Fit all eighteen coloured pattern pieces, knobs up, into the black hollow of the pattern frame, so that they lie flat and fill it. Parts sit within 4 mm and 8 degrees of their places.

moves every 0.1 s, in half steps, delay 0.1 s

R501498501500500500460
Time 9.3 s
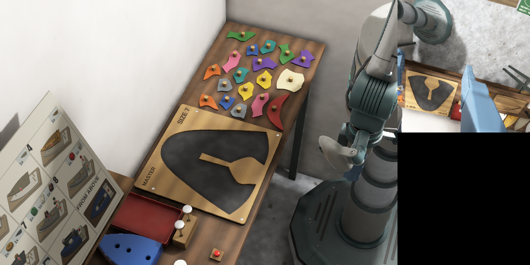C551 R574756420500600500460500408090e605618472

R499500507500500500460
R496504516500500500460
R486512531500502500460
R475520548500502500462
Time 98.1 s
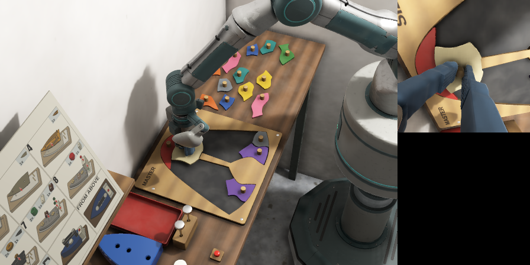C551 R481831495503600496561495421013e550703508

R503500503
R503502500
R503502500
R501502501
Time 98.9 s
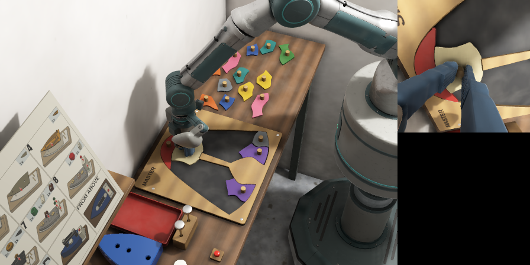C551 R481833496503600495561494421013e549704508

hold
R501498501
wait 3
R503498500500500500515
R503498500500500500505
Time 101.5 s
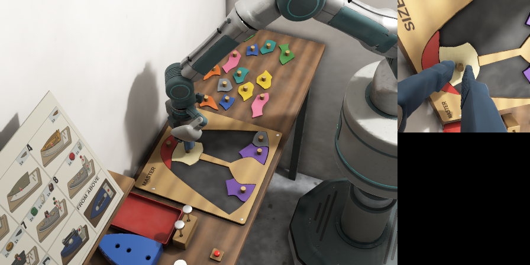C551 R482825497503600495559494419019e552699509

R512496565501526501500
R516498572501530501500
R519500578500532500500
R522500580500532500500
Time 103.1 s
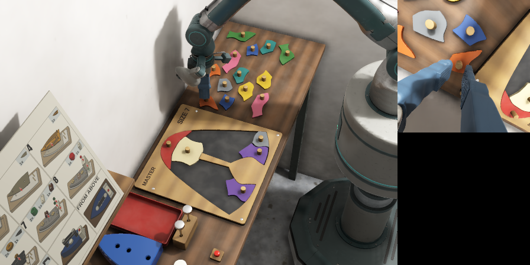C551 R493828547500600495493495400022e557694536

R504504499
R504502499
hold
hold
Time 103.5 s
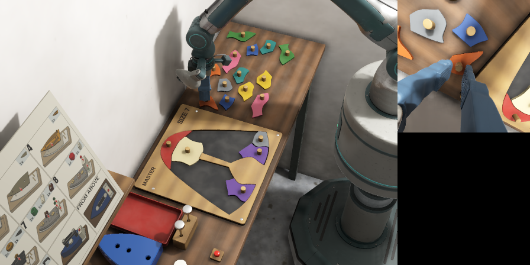C551 R494830546500600495494495400022e557695536

hold
R501500501
R504504501
R507506501
R506506500
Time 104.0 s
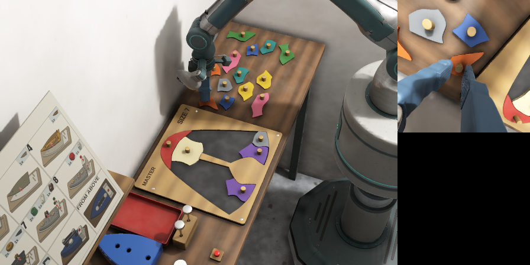C551 R494831547500600495494495400022e556695536

R503508500
R501508501
R501508501
R503506500
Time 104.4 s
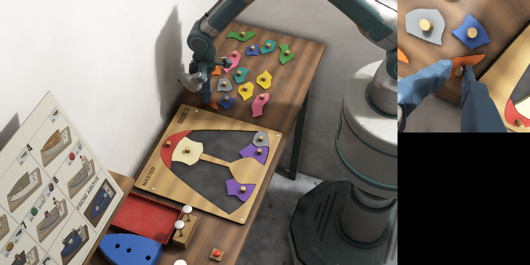C551 R494833547500600495494495400022e555696536

R501504499
R501502499
R503502500
R503502500
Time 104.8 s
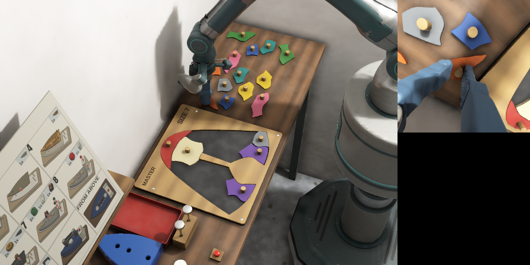C551 R494834546500600495494495400022e555697536

hold
hold
R503500500500500500488
hold
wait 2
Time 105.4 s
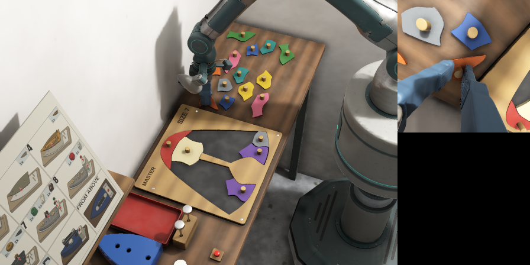C551 R494835547500600495494495400015e555697536

hold
hold
R501500499500500500496
hold
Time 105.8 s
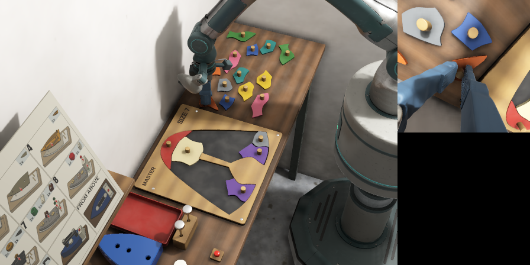C551 R494835547500600495494495400013e555697536

hold
R503496500
R503492500
R503480500
R503472500
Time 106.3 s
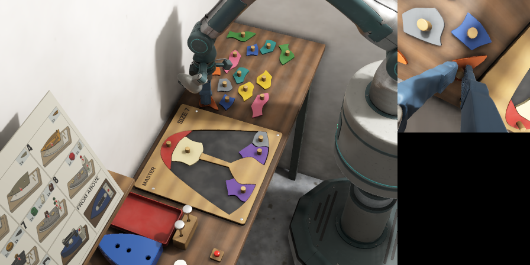C551 R494834547500600495494495400013e555697536

R503466500
R503466500
R500472497500496500500
R499482490500490500500
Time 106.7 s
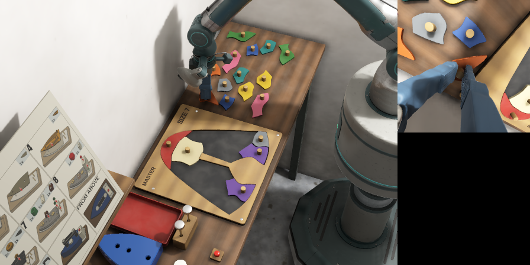C551 R494827546500600495494495400013e558693535

R500490480500482500500
R498494473500476500500
R496496468500470500500
R496498462497464500500
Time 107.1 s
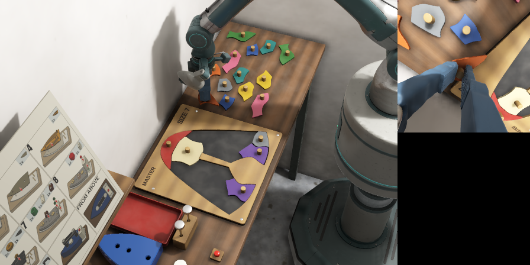C551 R494826542501600495509495401013e559692533

R498498459497462500500
R500498458500462500500
R498498459500462500500
R500498460500464500500
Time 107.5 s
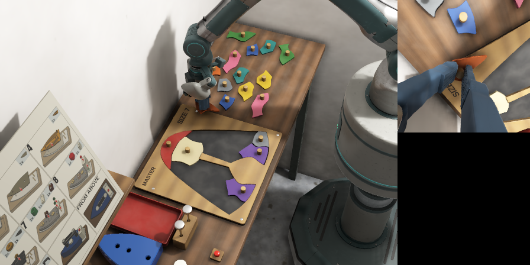C551 R493826533502600496537495407013e557693528

R500498460497464500500
R500496458497462500500
R498496459500462500500
R500496460500464500500
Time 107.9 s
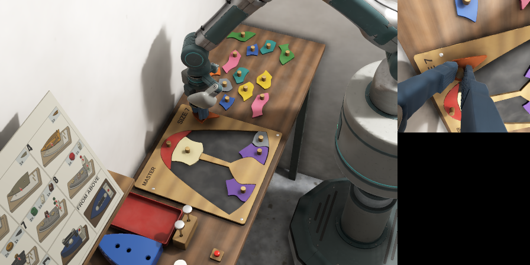C551 R492826524504600496562494422013e557693524

R501498459500464500500
R501500459500464500500
R503498463500466500500
R501498470499472501500
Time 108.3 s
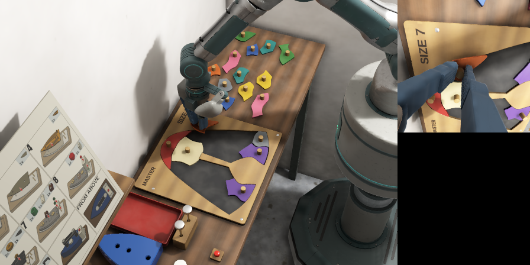C551 R492826514505600498581495442013e556694518

R501498479497480500500
R501502487499488499500
R500508494500494500500
R501514501
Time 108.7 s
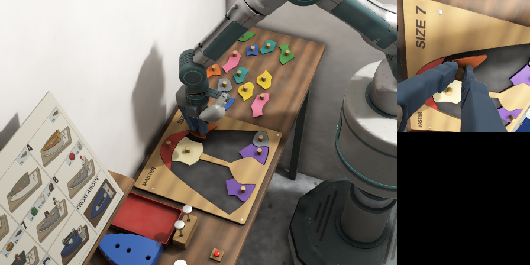C551 R491827510506600497588494454013e555694515

R503514503
R506512503
R504508501
R503504503
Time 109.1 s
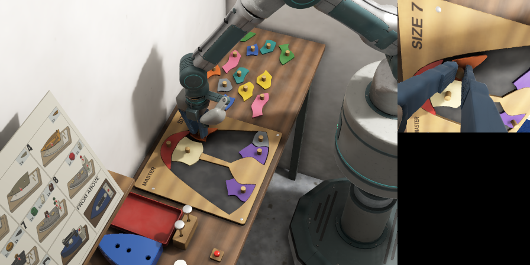C551 R492830510505600498589494454013e554696515

hold
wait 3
R504498501
R506500500500498500500
R504500501
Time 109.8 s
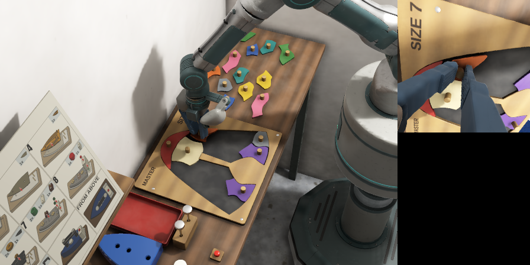C551 R492831511505600498588494454013e553697515

R504500501
R503502503
R504502501
R504502501
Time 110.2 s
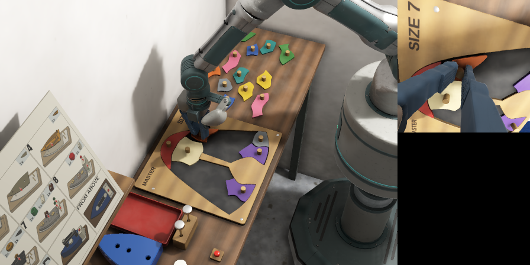C551 R492832511505600498589494455013e553697515

R501500501
R497498500
R496498501
R496498501500498500500
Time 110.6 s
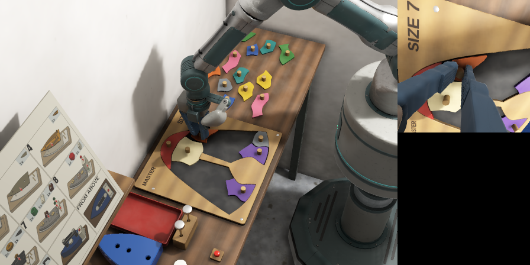C551 R492832511505600498589494455013e553697515

R494498503
R494498503
R497498503
R497498503
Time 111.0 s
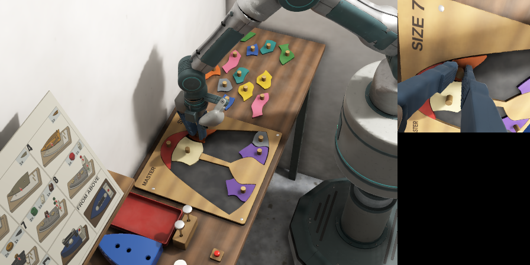C551 R490833511506600498589494455013e552698515

R496498501500498500500
hold
R500498500
R500496500
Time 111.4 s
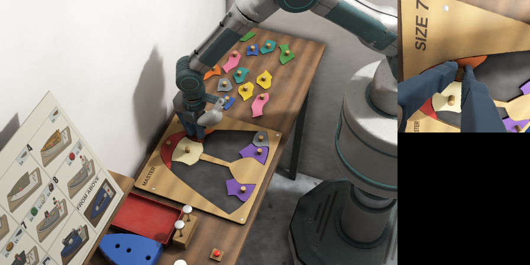C551 R489833511506600498590494456013e551699515

R499496501
hold
R501498501
hold
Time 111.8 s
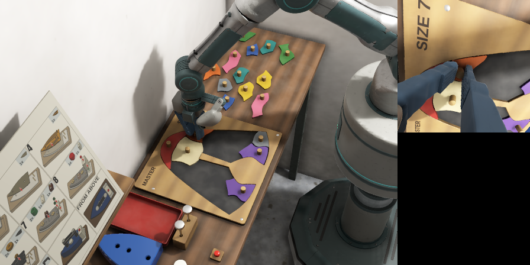C551 R488833511506600498590494456013e551700516

hold
hold
R500498500
hold
R500496500
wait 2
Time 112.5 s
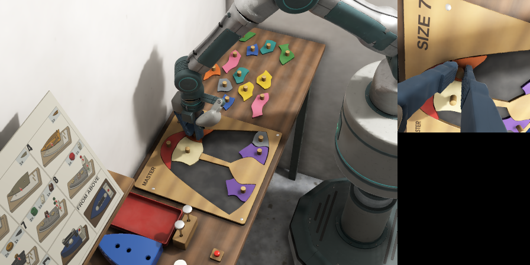C551 R488833511506600498590494456013e551700515

R503496503500498500500
hold
hold
R501500501
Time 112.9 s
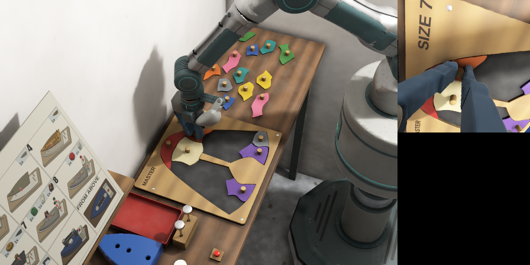C551 R488833511506600498590494457013e551700516

R501502501500500500515
R503500500500500500505
R504498501
hold
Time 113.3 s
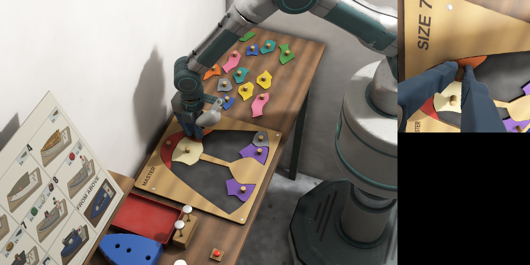C551 R488833511506600498590493457013e551700516

hold
hold
hold
hold
hold
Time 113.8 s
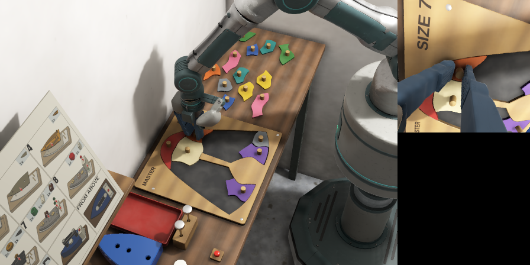C551 R488833511506600498590493457018e551700516

R503496500
R504492499
R504486499
R504478499
R503470500
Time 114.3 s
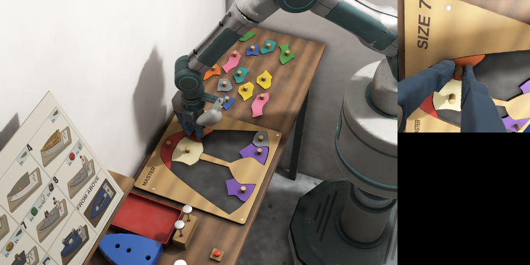C551 R489832511506600498590493457018e551699515

R501468501
R501480501
hold
hold
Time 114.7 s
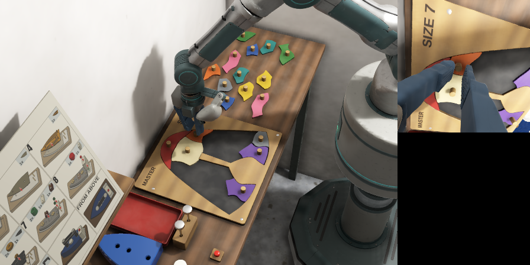C551 R489827511506600498590494457018e554696515

hold
R503490508499504501504
R503484520499510501500
R503488537500516500500
R506496551500522500500
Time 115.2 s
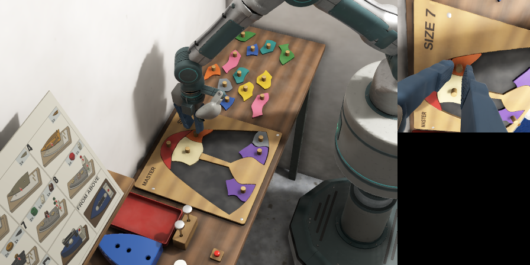C551 R488825513505600497588494454022e554695517

R509500568501530501500
R512498579501534501500
R513498581500536500500
R513498581500536500500
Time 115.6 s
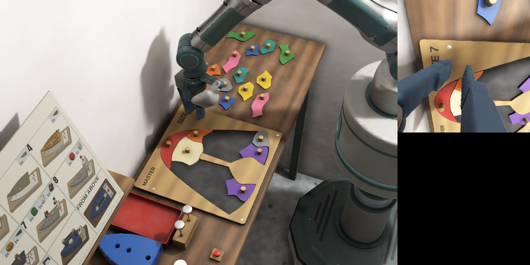C551 R490826527505600496577494436022e555694524

R515498579501534501500
R516498581501534501500
R519498578500536500500
R523498576500536500500
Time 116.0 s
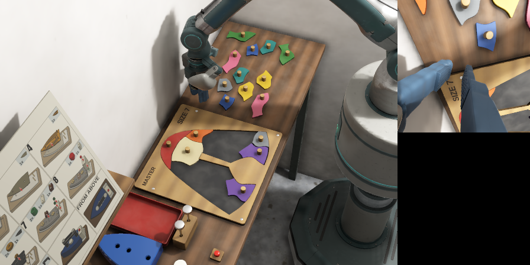C551 R492826544503600495557494418022e557694534

R523496579503534500500
R523496585503534500500
R523498582500536500500
R525498575500534500500
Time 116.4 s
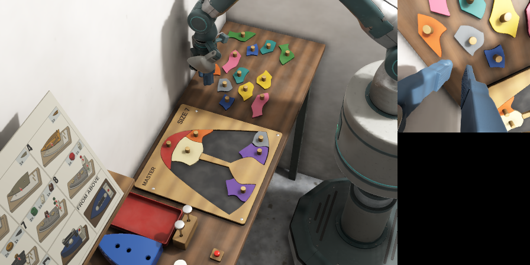C551 R497826562502600495533494406022e560694544

R523498565503530500500
R519498555503526500500
R513500541501518499500
R507504527500512500500
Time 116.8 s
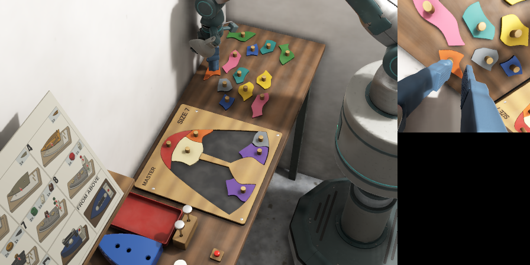C551 R501826577500600494510494401022e563694551

R504510513501506501500
R504514504
R503514500
R500510497
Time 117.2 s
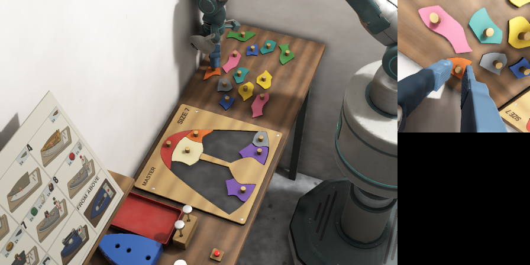C551 R502828581500600495504495400022e562696554

R500504497
R500502500
hold
hold
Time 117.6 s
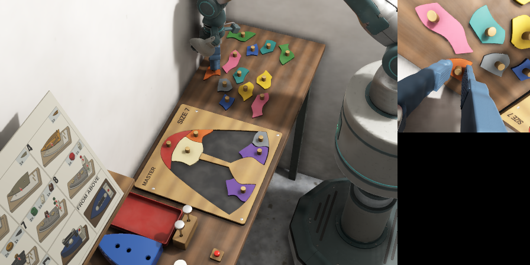C551 R502830581500600495504495400022e562697554

hold
hold
hold
R501498496
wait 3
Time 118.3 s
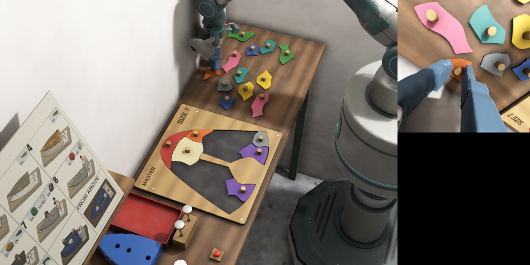C551 R502830580500600495504495400022e561697554

R500498500
R500500500
R501504501
R501506501
R501506499
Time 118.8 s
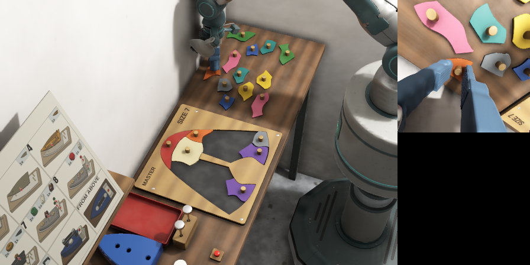C551 R502831581500600495504495400022e561697554

R501506499
R501508499
R500506500
R501504499
